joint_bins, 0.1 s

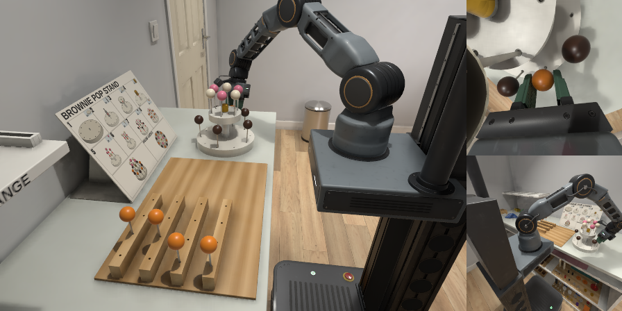R joints 47 52 78 19 59 -121, 456 -345 101, 11 30 -95, 89 -45 -4, 32. Torso joints 593. Base. Camera 295 760 539, 13 -85 -50, -99 -14 -1

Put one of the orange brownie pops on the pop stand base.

128 128 128 128 128 128 115 128 128 128 128
